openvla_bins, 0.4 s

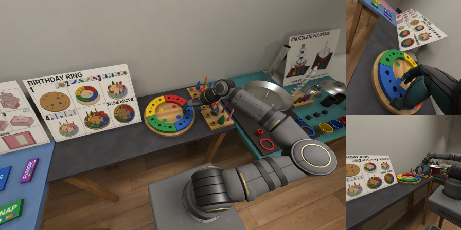R 91 -4 690, 0 63 78, -94 -26 21, 46, tips 13 11 105, 17 69 105, 4 70 105. Base. Camera 618, 0 -63 -78

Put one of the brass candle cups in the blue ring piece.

154 130 128 128 162 171 141 128 127 128 128 127 128 128 127 128 128 128 128
